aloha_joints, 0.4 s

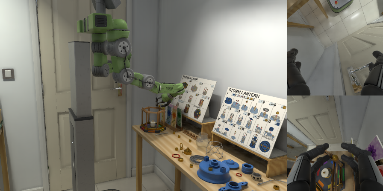R joints -11 10 51 22 87 -105 41, 521 99 987, -18 79 -59, 98 6 -21, 30, tips 18 -23 147, 18 23 147, -18 23 146, -18 -23 146. L joints 46 -6 89 27 56 -143 -22, 399 524 1095, 0 0 -100, -85 53 0, 126, tips 18 96 131, 18 -96 133, -18 -97 133, -18 96 132. Torso joints 839. Base. Camera -366 -1543 1431, 41 89 -20, 91 -41 2
[0.799, -0.096, 1.554, 0.471, 0.982, -2.497, -0.381, 1.00, 0.018, 0.096, 0.131, 0.018, -0.096, 0.133, -0.018, -0.097, 0.133, -0.018, 0.096, 0.132, -0.198, 0.182, 0.885, 0.378, 1.521, -1.834, 0.723, 0.24, 0.018, -0.023, 0.147, 0.018, 0.023, 0.147, -0.018, 0.023, 0.146, -0.018, -0.023, 0.146, 0.839, 0.000, 0.000, 0.000]

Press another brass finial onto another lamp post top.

[0.799, -0.097, 1.554, 0.471, 0.982, -2.497, -0.381, 1.00, 0.018, 0.096, 0.131, 0.018, -0.097, 0.132, -0.018, -0.097, 0.132, -0.018, 0.097, 0.132, -0.196, 0.144, 0.983, 0.385, 1.541, -1.894, 0.811, 0.24, 0.018, -0.023, 0.147, 0.018, 0.023, 0.147, -0.018, 0.023, 0.146, -0.018, -0.023, 0.147, 0.839, 0.000, 0.000, 0.000]
